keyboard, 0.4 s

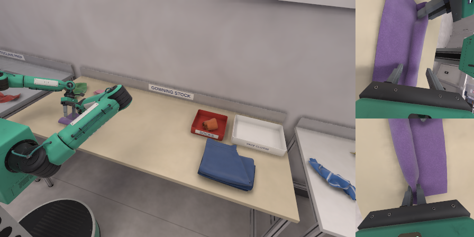R -547 877 965, -15 97 19, 31 -13 94, 10. L -699 851 1040, 11 72 -69, -24 -65 -72, 64. Base. Camera 901, 4 62 78, 100 -7 0

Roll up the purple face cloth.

R> d1 r4 w5 k11 j4 x4 L> d1 r9 w4 i9 l3
